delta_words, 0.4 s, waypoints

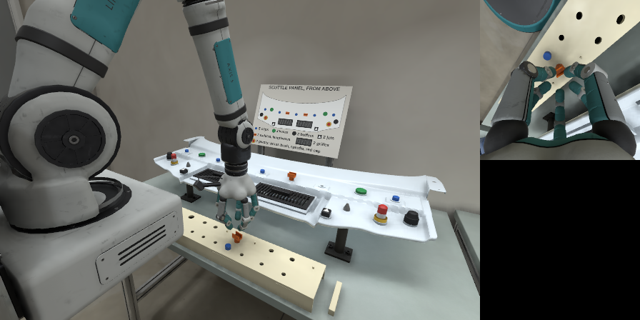R -6 374 556, 1 100 1, 71 -2 71, 33, tips 0 -24 146, 23 -7 146, 15 20 147, -15 20 147, -24 -7 147. Base. Camera 485, 0 33 95, 100 -1 0

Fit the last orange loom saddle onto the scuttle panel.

R right 4 down 43 away 1 ccw 1t500501500i500500500m499500500r501499500l500500500
